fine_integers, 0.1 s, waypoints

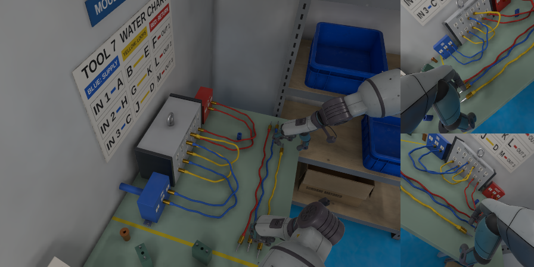R 498 -414 45, 3 -8 -100, 95 31 0, 38, tips 22 18 143, 22 99 145, 9 54 93. L 367 -3 48, -12 3 -99, -98 -19 11, 43, tips 21 -15 149, 21 -102 150, 9 -54 93. Base. Camera 308 429 961, 42 -54 -73, -80 -60 0
49846,-41394,4463,17964,24884,-819,3773,2183,1818,14323,2222,9860,14497,874,5403,9273,36698,-287,4841,23697,-19686,-1736,4290,2127,-1457,14864,2114,-10166,14990,860,-5409,9280,0,0,0

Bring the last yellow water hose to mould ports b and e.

49723,-41190,1760,18324,25372,-59,3777,2176,1811,14322,2273,9790,14471,872,5400,9281,36884,-295,2031,24711,-19238,-297,4302,2136,-1439,14857,2109,-10158,14994,861,-5410,9291,46,-45,3
